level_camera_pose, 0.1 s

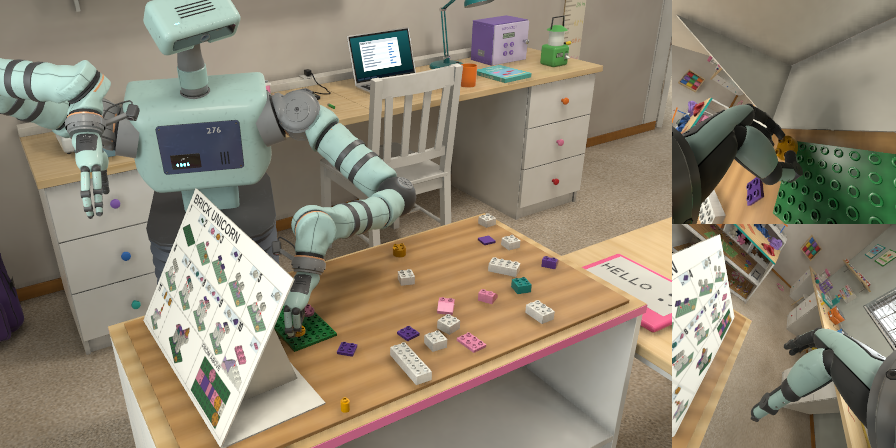R -426 465 1055, 0 100 -3, 15 -3 -99, 81, tips 13 -10 103, 18 89 104, 3 89 105. L -106 756 1056, -5 100 -1, 20 2 98, 13, tips 14 -21 91, 14 -55 92, 5 -38 54. Base. Camera 797, -2 45 89, 100 4 0
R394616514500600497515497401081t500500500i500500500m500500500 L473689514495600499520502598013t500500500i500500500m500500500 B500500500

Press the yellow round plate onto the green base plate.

L474689514495600499520502598000t500497498i501504498
